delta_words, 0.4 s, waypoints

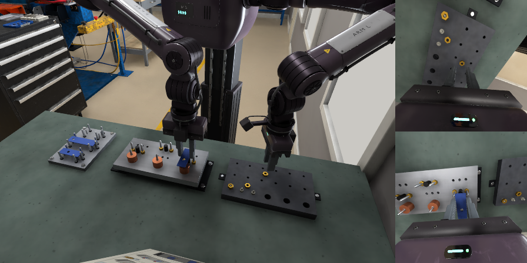R -34 478 514, 1 100 0, 96 -1 -27, 24. L 204 493 488, 0 100 0, -2 0 100, 24. Base. Camera 571, 0 61 79, 100 0 0

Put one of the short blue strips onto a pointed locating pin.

R left 1 down 9 tipaway 0 close 24 L right 0 B500500500
